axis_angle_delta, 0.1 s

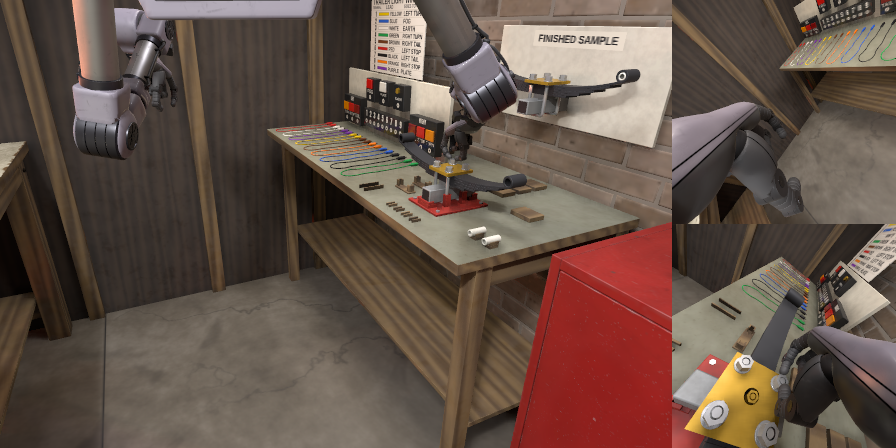R 490 -488 978, -1 0 -100, 95 30 -1, 4, tips 13 32 108, 22 58 110, 5 44 66, -12 42 58, -28 39 53. L 441 300 1143, 0 0 -100, -100 1 0, 38, tips 15 -10 115, 24 -82 117, 5 -43 74, -11 -40 66, -27 -38 59. Base. Camera -770 -140 1353, 91 -1 -41, -1 -100 -1

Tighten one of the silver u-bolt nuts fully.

right position: 0.0 -0.2 -0.2; rotation: 0.00 0.00 -1.00 8.5; gripper: 0.0; thumb: 0.5 1.8 -0.9; index: -0.1 -1.7 -1.1; middle: 0.0 0.0 -0.1; ring: 0.0 0.0 0.0; little: 0.0 0.1 0.0
left position: 0.0 0.0 0.0; gripper: 3.8; thumb: 0.0 0.0 0.0; index: 0.0 0.0 0.0; middle: 0.0 0.0 0.0; ring: 0.0 0.0 0.0; little: 0.0 0.0 0.0
base: 0.0 0.0 0.0
